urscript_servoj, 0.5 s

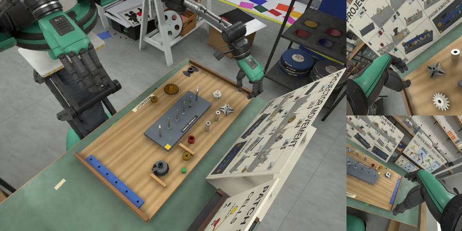R joints 98 44 -58 124 -107 108 -110, 418 -106 325, 0 0 -100, 100 0 0, 96, tips 15 -12 123, 21 106 124, 4 106 125, -13 107 122, -28 104 102. L joints 56 53 -46 80 53 -58 20, 632 359 62, 4 0 -100, -100 0 -4, 29, tips 15 -25 125, 24 -69 126, 6 -69 126, -10 -40 66, -21 -39 60. Torso joints 277. Base. Camera 875 -282 724, -43 44 -79, 71 70 1
servoj([1.7183, 0.7731, -1.0201, 2.1572, -1.8623, 1.8840, -1.9209]) # right
rq_move(0) # right
set_thumb([0.015, -0.012, 0.123]) # right
set_index([0.021, 0.106, 0.124]) # right
set_middle([0.004, 0.106, 0.125]) # right
set_ring([-0.013, 0.107, 0.122]) # right
set_little([-0.028, 0.104, 0.102]) # right
servoj([0.9698, 0.9278, -0.7980, 1.4000, 0.9309, -1.0190, 0.3484]) # left
rq_move(178) # left
set_thumb([0.015, -0.025, 0.125]) # left
set_index([0.024, -0.069, 0.126]) # left
set_middle([0.006, -0.069, 0.126]) # left
set_ring([-0.010, -0.040, 0.066]) # left
set_little([-0.021, -0.039, 0.060]) # left
set_torso([0.277])
set_base([0.000, 0.000, 0.0000])

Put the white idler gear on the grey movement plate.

servoj([0.9541, 0.9718, -0.7843, 1.4941, 0.9294, -1.0557, 0.3984]) # left
rq_move(179) # left
set_index([0.023, -0.068, 0.126]) # left
set_little([-0.021, -0.039, 0.059]) # left
set_base([0.000, 0.000, -0.0001])
